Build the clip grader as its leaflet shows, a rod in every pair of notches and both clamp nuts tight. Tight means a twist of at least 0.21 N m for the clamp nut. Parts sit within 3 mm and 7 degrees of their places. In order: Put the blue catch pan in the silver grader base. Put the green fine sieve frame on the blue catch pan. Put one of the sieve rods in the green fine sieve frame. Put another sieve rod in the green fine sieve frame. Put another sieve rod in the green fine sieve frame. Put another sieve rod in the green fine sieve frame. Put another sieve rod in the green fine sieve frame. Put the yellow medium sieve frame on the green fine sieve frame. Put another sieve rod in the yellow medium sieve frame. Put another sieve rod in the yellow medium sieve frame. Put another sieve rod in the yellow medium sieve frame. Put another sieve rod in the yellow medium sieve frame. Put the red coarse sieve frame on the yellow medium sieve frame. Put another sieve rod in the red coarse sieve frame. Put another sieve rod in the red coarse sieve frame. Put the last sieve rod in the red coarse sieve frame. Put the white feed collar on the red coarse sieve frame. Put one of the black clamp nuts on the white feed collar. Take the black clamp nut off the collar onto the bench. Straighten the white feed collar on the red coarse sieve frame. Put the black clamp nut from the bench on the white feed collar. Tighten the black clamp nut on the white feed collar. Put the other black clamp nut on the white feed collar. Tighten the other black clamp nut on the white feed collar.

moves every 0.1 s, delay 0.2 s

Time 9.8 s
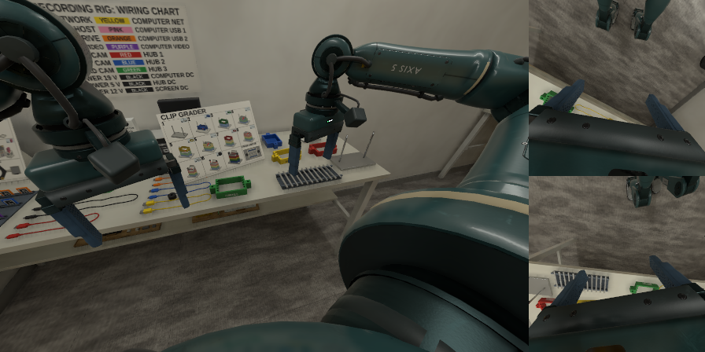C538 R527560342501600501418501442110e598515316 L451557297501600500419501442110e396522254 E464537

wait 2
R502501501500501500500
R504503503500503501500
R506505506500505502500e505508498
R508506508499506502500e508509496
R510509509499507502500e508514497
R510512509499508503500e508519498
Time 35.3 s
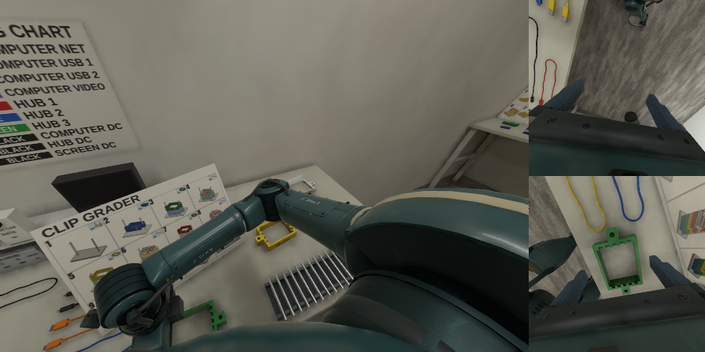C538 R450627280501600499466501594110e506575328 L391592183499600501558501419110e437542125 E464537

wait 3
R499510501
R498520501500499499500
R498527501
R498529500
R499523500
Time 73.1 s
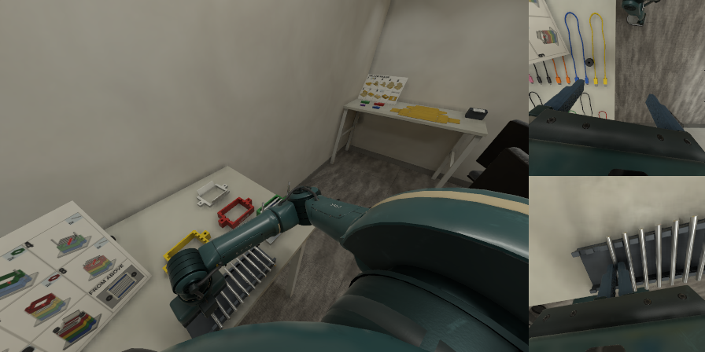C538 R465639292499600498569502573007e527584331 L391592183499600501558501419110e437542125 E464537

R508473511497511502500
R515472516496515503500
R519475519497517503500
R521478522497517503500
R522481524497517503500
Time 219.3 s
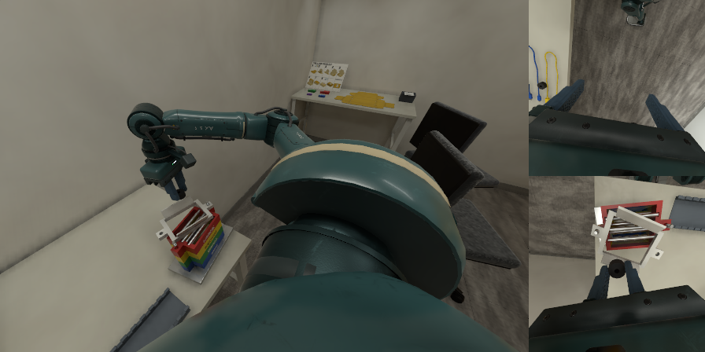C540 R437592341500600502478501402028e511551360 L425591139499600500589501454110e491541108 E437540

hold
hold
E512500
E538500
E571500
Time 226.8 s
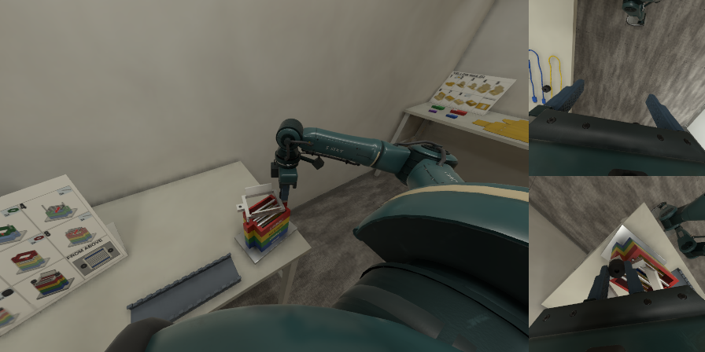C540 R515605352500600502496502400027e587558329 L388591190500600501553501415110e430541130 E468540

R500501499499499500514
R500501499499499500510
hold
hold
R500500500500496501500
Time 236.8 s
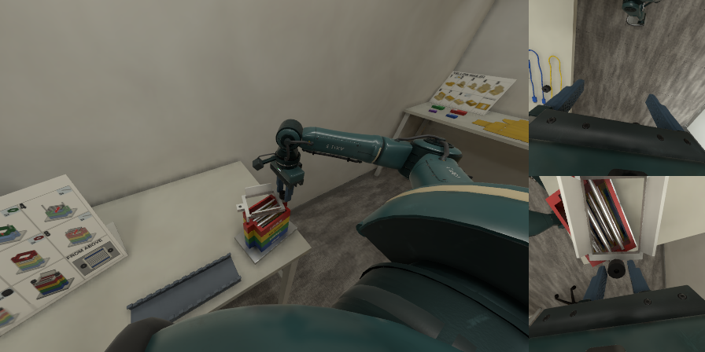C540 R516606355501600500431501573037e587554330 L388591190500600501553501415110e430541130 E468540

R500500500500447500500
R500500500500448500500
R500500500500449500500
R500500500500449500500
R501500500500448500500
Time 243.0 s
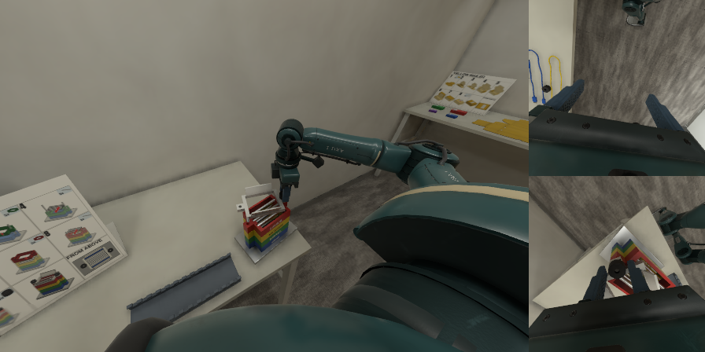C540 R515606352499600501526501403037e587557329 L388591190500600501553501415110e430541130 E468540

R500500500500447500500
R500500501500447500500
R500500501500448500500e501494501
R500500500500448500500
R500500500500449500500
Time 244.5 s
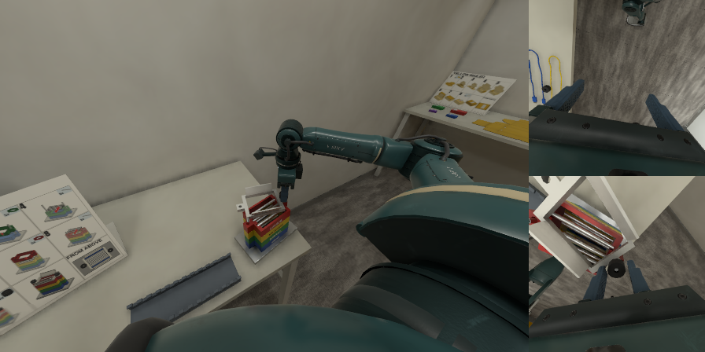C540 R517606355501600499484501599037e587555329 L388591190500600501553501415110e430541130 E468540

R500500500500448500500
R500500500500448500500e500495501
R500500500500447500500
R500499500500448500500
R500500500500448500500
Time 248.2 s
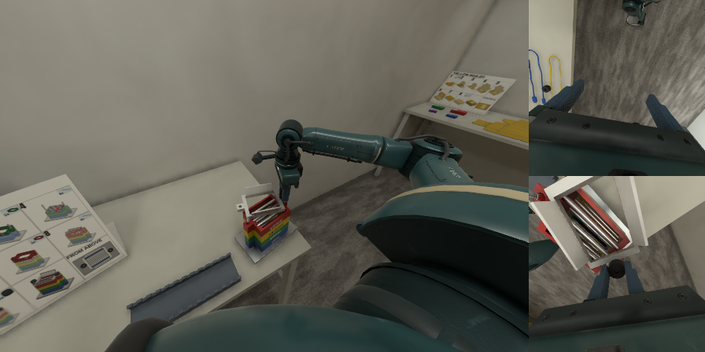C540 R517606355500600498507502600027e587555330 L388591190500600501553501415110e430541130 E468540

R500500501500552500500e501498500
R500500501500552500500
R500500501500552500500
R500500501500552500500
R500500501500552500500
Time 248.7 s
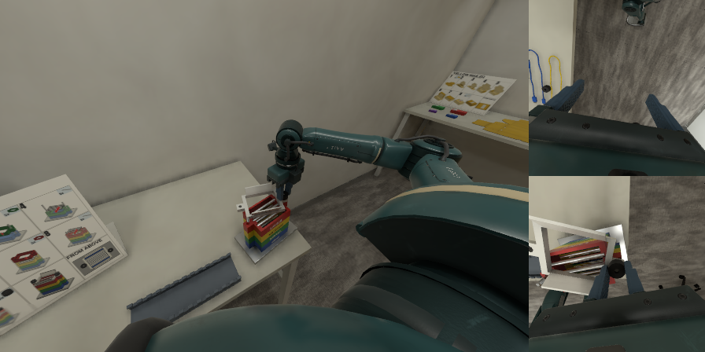C540 R518606353499600499587502550027e587555329 L388591190500600501553501415110e430541130 E468540

R500500501500552500500
R500500501500553500500
R500500501500552500500
R500500501500552500500
R500500501500552500500
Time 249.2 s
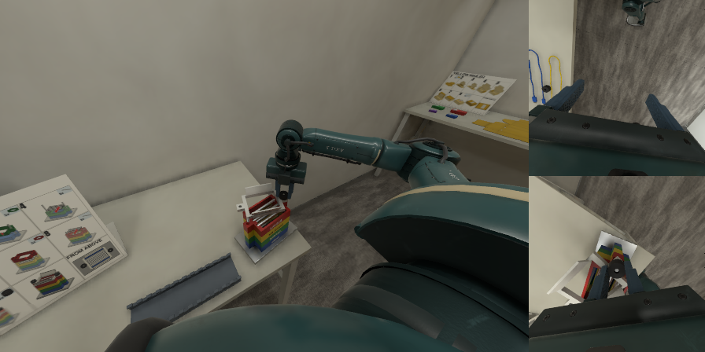C540 R517606352498600500589502455027e587557329 L388591190500600501553501415110e430541130 E468540

R501501501500552500500
R501501501500552500500e500499500
R500500501500552500500
R500500501500541500500
R500500501500520500500
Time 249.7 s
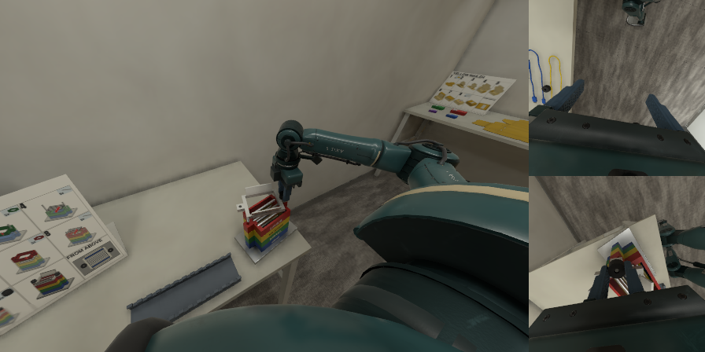C540 R515606352499600502512502401027e587557329 L388591190500600501553501415110e430541130 E468540

hold
hold
R500500501500500500514
R500500501500500500510
R500500500
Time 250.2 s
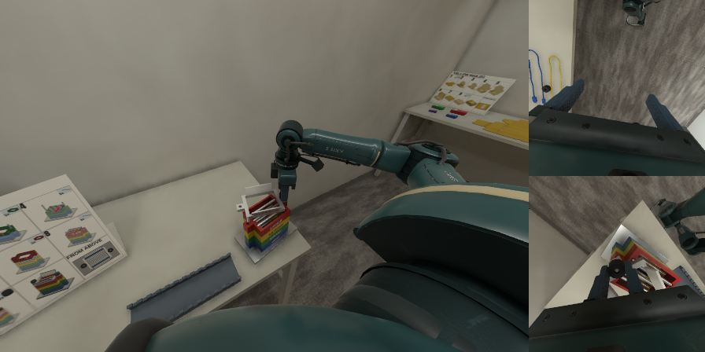C540 R515606352499600502494502400037e587558329 L388591190500600501553501415110e430541130 E468540

R500500499500499500500
R500500499500496500500
R501500500500478500500
R500500500500458500500
R500500500500449500500
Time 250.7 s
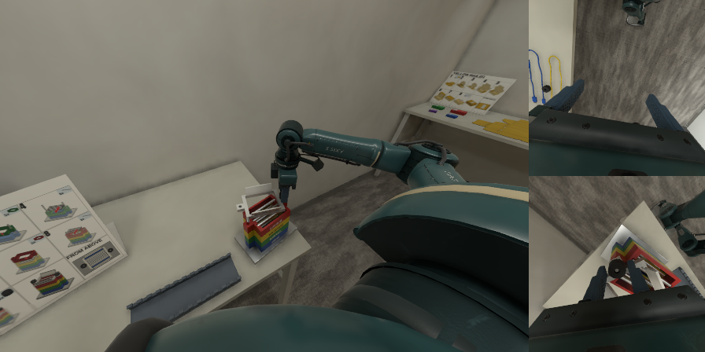C540 R515606352499600502508502400037e587558329 L388591190500600501553501415110e430541130 E468540

R500500500500448500500
R501500500500449500500
R500500500500448500500
R500500500500448500500
R499500500500447500500
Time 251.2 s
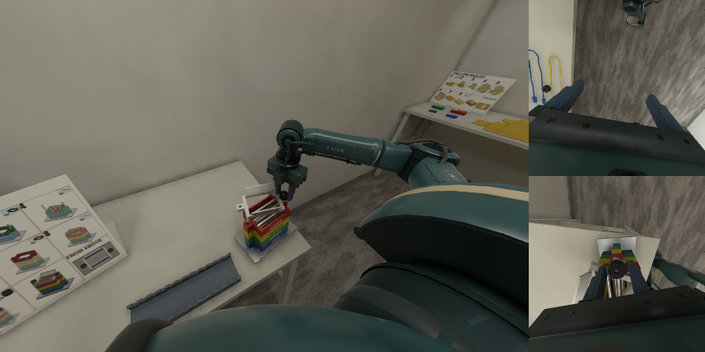C540 R517606352498600500587502450037e587557329 L388591190500600501553501415110e430541130 E468540

R500500500501448500500
R500500500501448500500e500495501
R500499500500448500500
R500500500500447500500
R500500500500448500500
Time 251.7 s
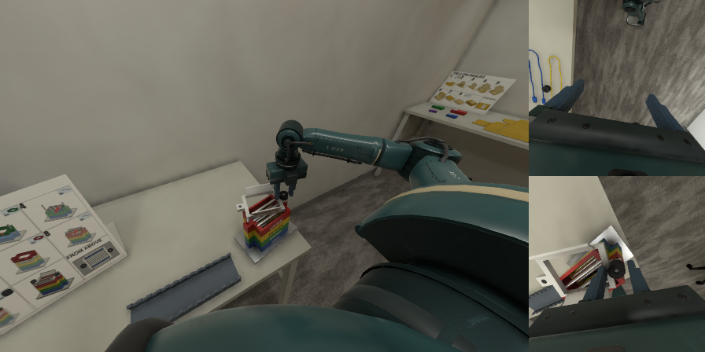C540 R518606353499600499589501545037e587555329 L388591190500600501553501415110e430541130 E468540

R500500500500449500500
R500500500500449500500
R500501500500448500500
R500501500500447500500
R500500501500449500500
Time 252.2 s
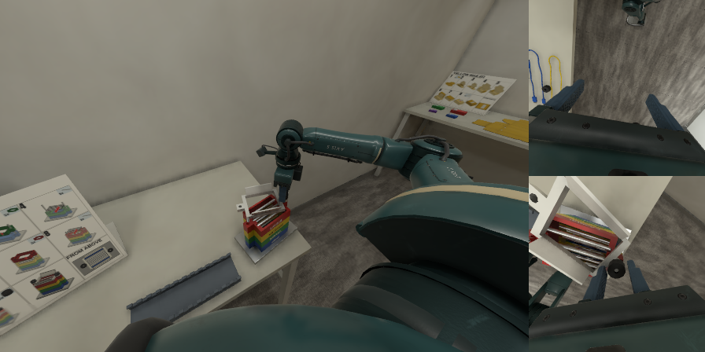C540 R517606354500600499512501599037e587555329 L388591190500600501553501415110e430541130 E468540

R501500500500449500500
R500500499500448500500
R500499500500448500500e500495501
R500499500500448500500
R500500500500448500500
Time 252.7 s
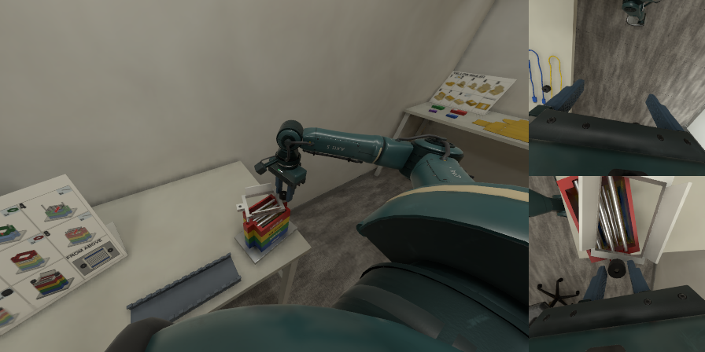C540 R516606355501600500419501558037e587554330 L388591190500600501553501415110e430541130 E468540

R500501500500451500500
R500500500500471500500
R500500500500490500500
hold
hold
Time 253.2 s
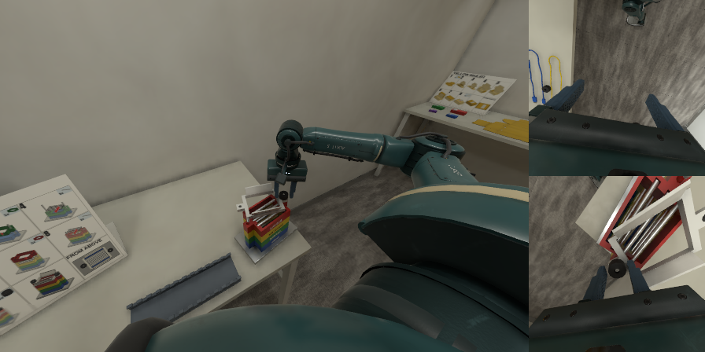C540 R515606354501600500400501505037e587553330 L388591190500600501553501415110e430541130 E468540

R500500500500500500487
hold
hold
hold
R500500500500504500500
R500500500500523500496
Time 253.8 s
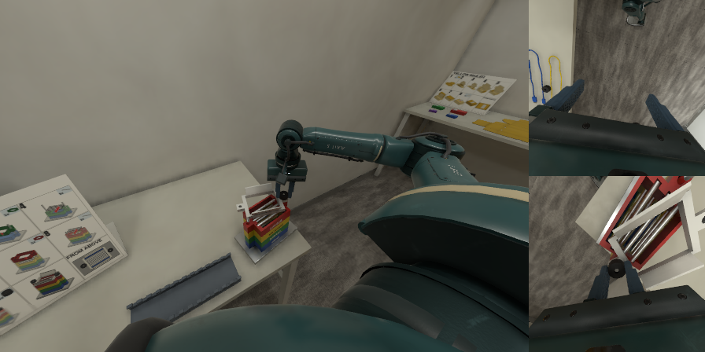C540 R515606354501600500400501505027e587553330 L388591190500600501553501415110e430541130 E468540

R500500500500543500500
R500500500500551500500
R500500500500553500500
R500500500500554500500
R500500500500554500500
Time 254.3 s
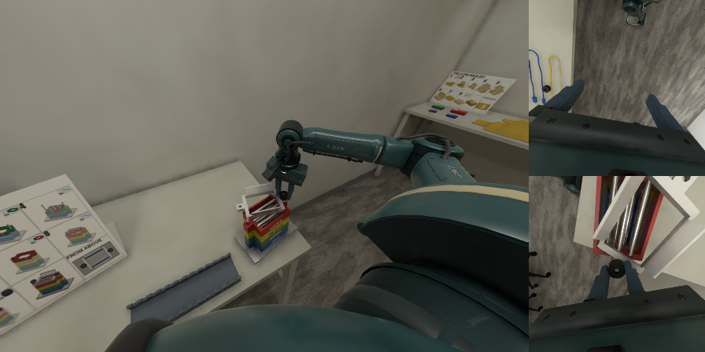C540 R516606355501600499429501570027e587554329 L388591190500600501553501415110e430541130 E468540

R500500500500554500500e501498500
R500500500500554500500
R500500500500554500500
R500500500500554500500
R500500500500553500500
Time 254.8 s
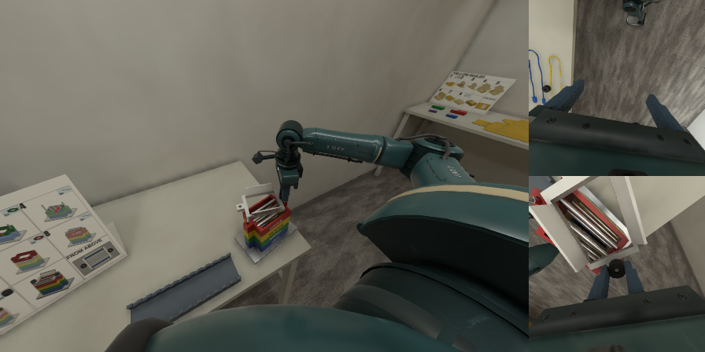C540 R517606354500600499513501599027e587555329 L388591190500600501553501415110e430541130 E468540

R500500501500554500500
R500500501500554500500
R500500501500550500500
R500500501500531500500
R500500501500511500500
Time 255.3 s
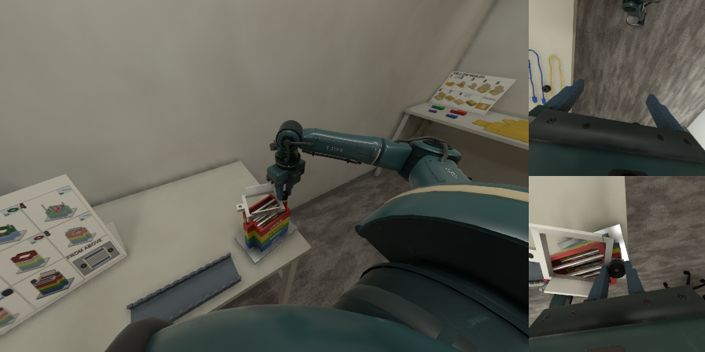C540 R518606353499600499591501542027e587556329 L388591190500600501553501415110e430541130 E468540

hold
hold
R501500501500509500500
R501500501500517500500
R501500501500520500500
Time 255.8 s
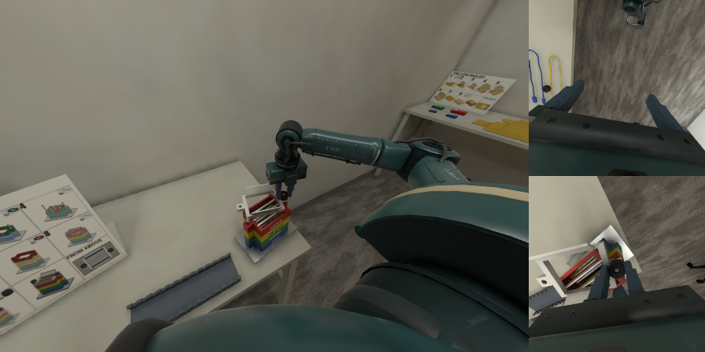C540 R517606352499600499597501523027e587556329 L388591190500600501553501415110e430541130 E468540

R500500501500521500500
R500500501500522500500
R501500501500522500500
R501500501501521500500
R500500501501521500500e501497500
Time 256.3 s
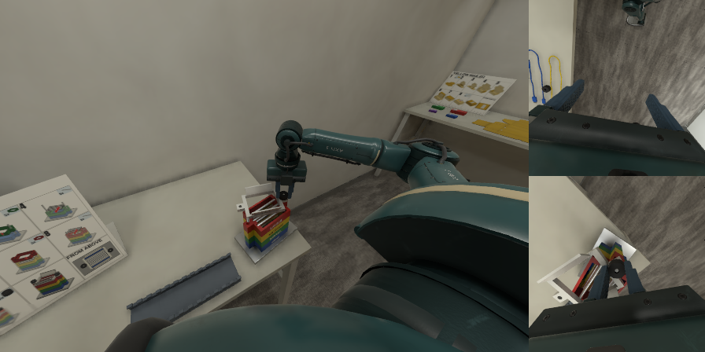C540 R517607352499600499599501485027e587557329 L388591190500600501553501415110e430541130 E468540

R500500501500522500500
R500500500500522500500
R500500500500522500500
R500500500500522500500
R500500500500522500500
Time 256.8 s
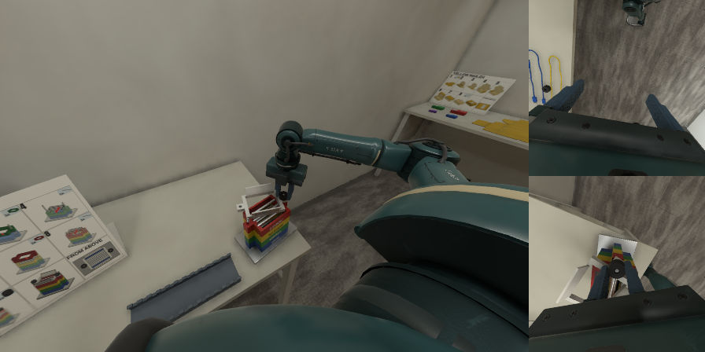C540 R516607352499600501586502449028e587557329 L388591190500600501553501415110e430541130 E468540

R500500500500520500500
R500500500500512500500
R500500500500505500500
hold
hold
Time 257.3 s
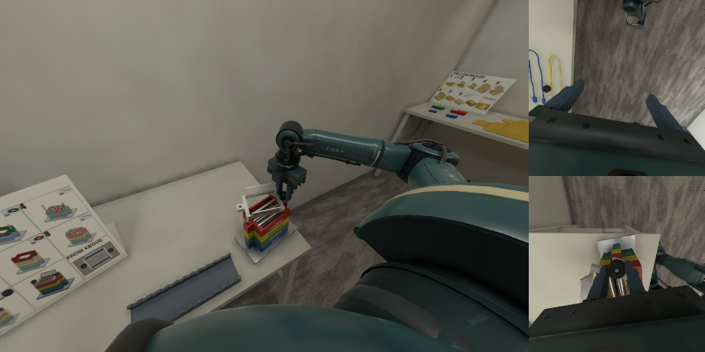C540 R516607352499600501567502426029e587557329 L388591190500600501553501415110e430541130 E468540

hold
hold
hold
hold
hold
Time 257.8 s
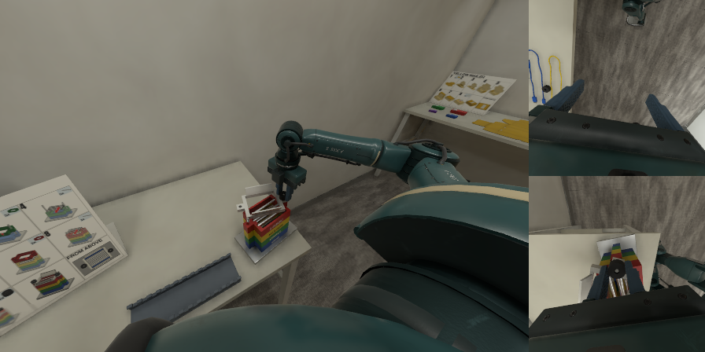C540 R516607352499600501566502425029e587557329 L388591190500600501553501415110e430541130 E468540

hold
hold
hold
hold
hold
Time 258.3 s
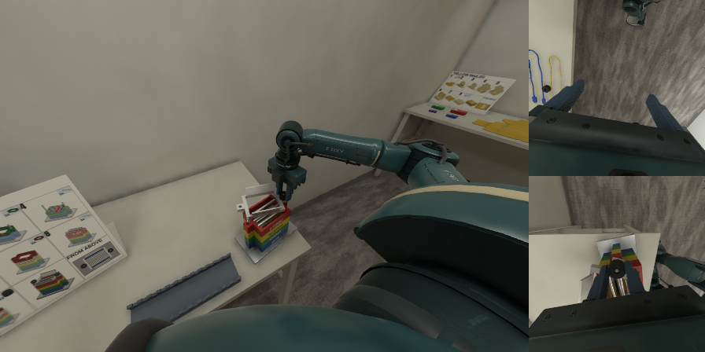C540 R516607352499600501566502425029e587557329 L388591190500600501553501415110e430541130 E468540

hold
hold
hold
hold
hold
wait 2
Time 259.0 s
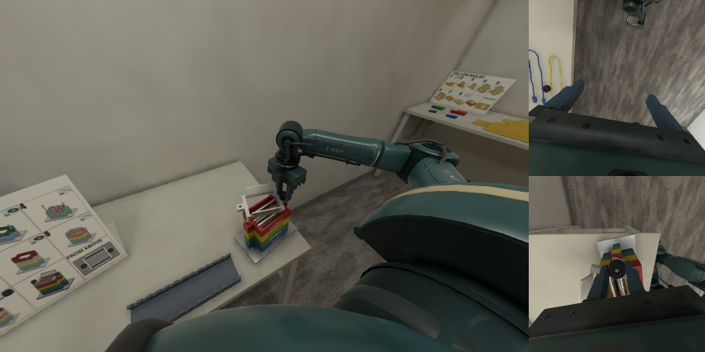C540 R516607352499600501566502425029e587557329 L388591190500600501553501415110e430541130 E468540

hold
hold
hold
hold
hold
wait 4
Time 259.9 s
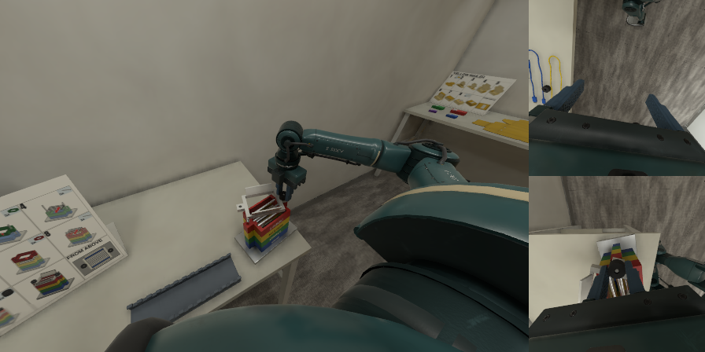C540 R516607351499600501566502425029e587557329 L388591190500600501553501415110e430541130 E468540

hold
hold
hold
hold
hold
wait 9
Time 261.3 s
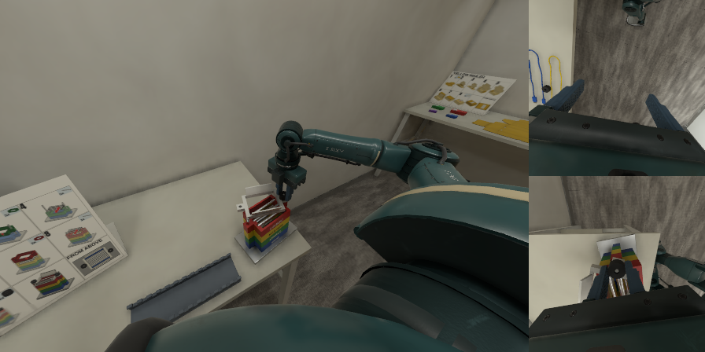C540 R516607352499600501567502425029e587557329 L388591190500600501553501415110e430541130 E468540

hold
hold
hold
hold
hold
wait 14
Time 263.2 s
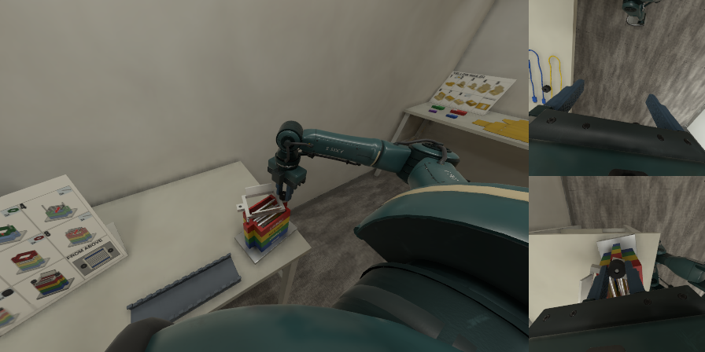C540 R516607352499600501566502425029e587557329 L388591190500600501553501415110e430541130 E468540

hold
hold
hold
hold
hold
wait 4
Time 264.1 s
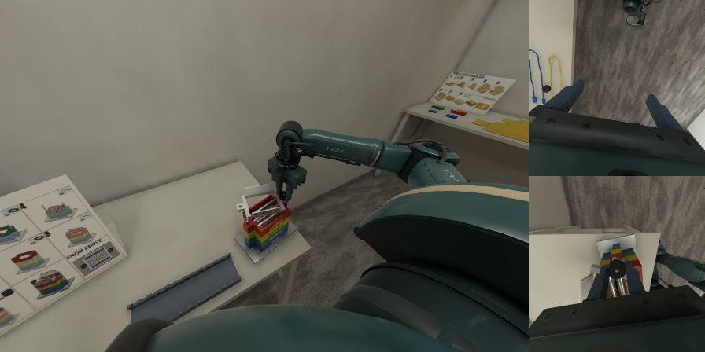C540 R516607351499600501566502425029e587557329 L388591190500600501553501415110e430541130 E468540

hold
hold
hold
hold
hold
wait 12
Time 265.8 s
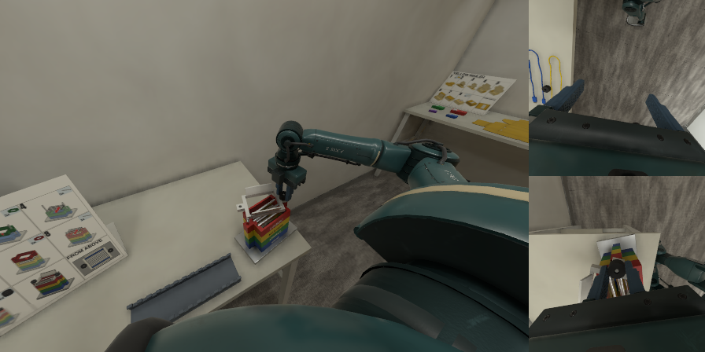C540 R516607351499600501566502425029e587557329 L388591190500600501553501415110e430541130 E468540

hold
hold
hold
hold
hold
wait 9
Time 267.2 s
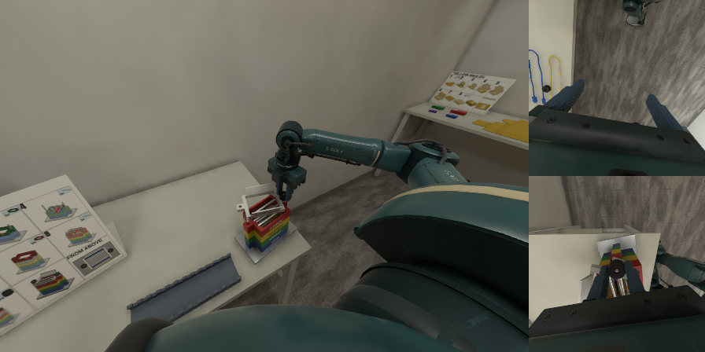C540 R516607351499600501566502425029e587557329 L388591190500600501553501415110e430541130 E468540

hold
hold
hold
hold
hold
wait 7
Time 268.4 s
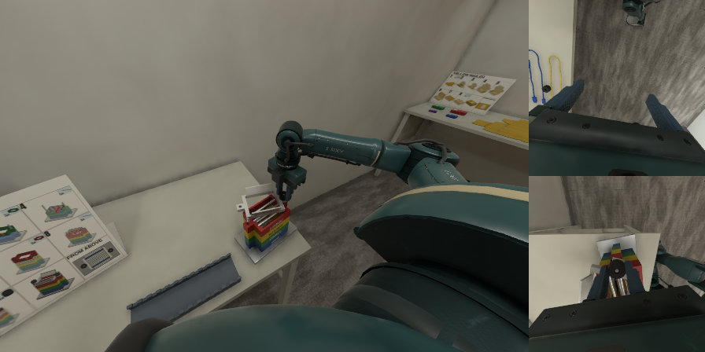C540 R516607351499600501566502425029e587557329 L388591190500600501553501415110e430541130 E468540

hold
hold
hold
hold
hold
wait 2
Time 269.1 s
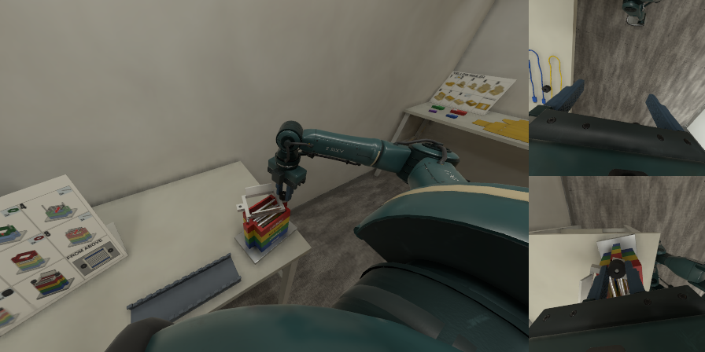C540 R516607351499600501566502425029e587557329 L388591190500600501553501415110e430541130 E468540

hold
hold
hold
hold
hold
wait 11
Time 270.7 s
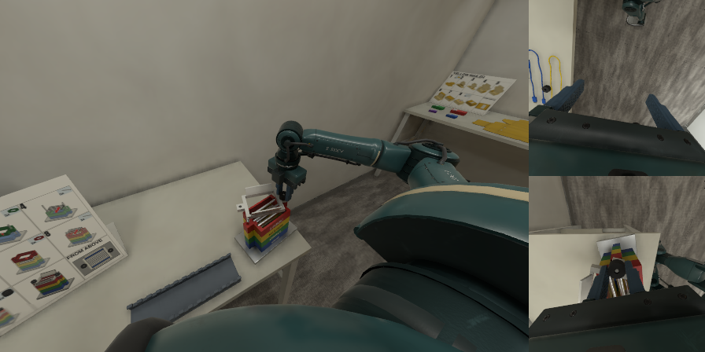C540 R516607351499600501566502425029e587557329 L388591190500600501553501415110e430541130 E468540

hold
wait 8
R500500500500500500490
hold
hold
hold
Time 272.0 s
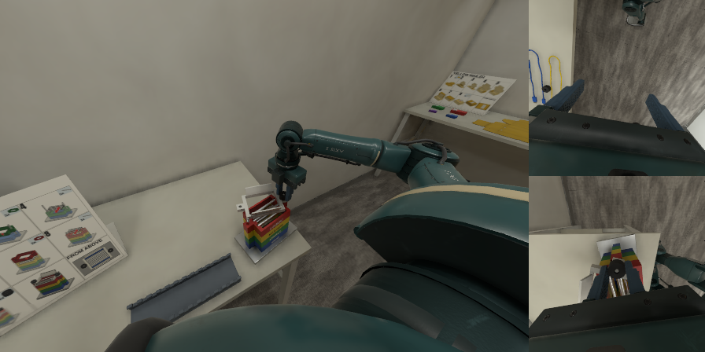C540 R516607351499600501567502425029e587557329 L388591190500600501553501415110e430541130 E468540

R500500500500491500500
R500500501500471500500
R500500501500454500500
R500500501500449500500
R500499500500448500500
R501499501500448500500
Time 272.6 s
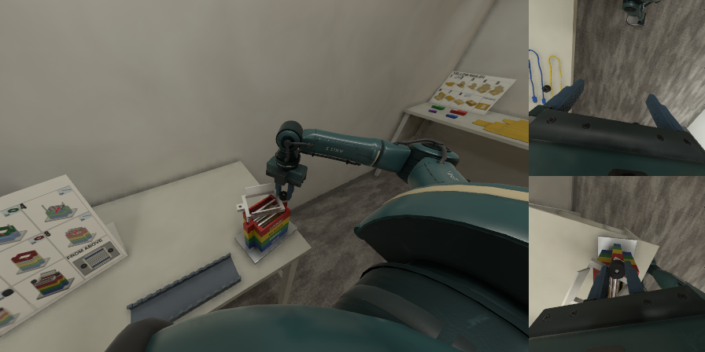C540 R517607352499600500593501464027e587557329 L388591190500600501553501415110e430541130 E468540

R501499501500448500500
R501499501500448500500
R501499501500449500500
R501499501500449500500
R501499501500448500500e501495501
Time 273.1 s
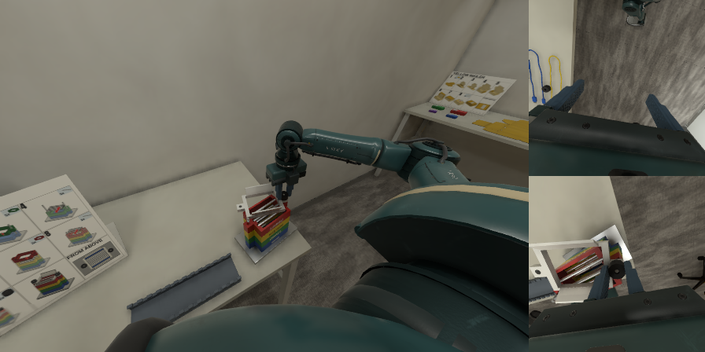C540 R518607353499600499582501557027e587556329 L388591190500600501553501415110e430541130 E468540

R501499501500449500500
R501499501500449500500
R501499501500449500500
R501499501500448500500
R501499502500448500500
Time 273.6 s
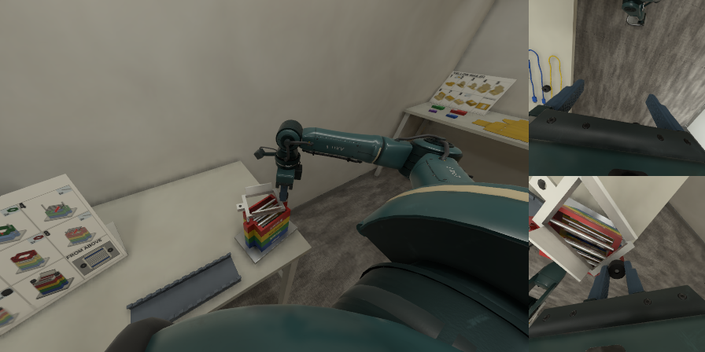C540 R517606355500600499499501600027e587555330 L388591190500600501553501415110e430541130 E468540

R501499502500450500500
R501499502500449500500
R501499502500449500500
R501499502500449500500
R501499502500449500500e502495500
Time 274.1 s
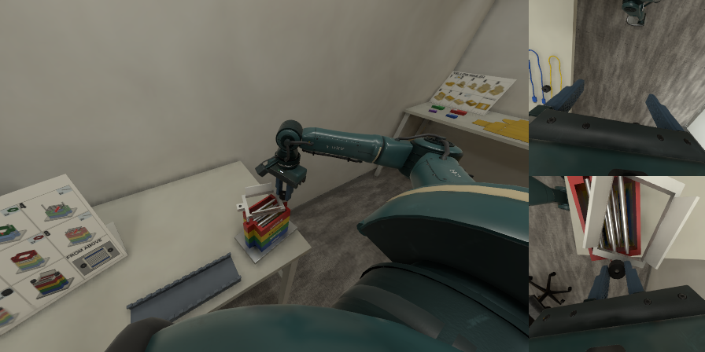C540 R515606355501600499417502556027e587554330 L388591190500600501553501415110e430541130 E468540

R500500502500449500500
R500500502500449500500
R500499502500449500500
R500499502500448500500
R500499502500449500500
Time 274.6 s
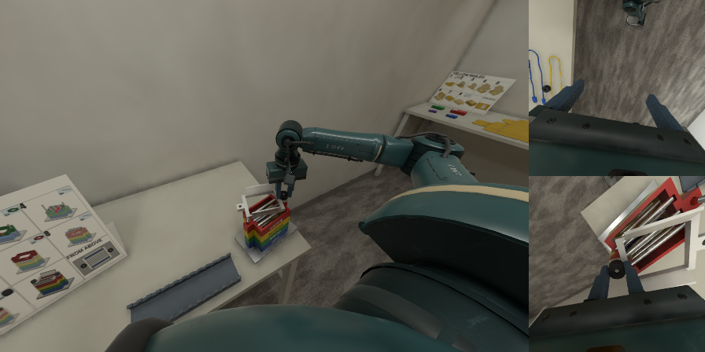C540 R514606354501600501407502463027e587553330 L388591190500600501553501415110e430541130 E468540

R500499502500459500500
R500499502500479500500
hold
hold
R499499501500501500514
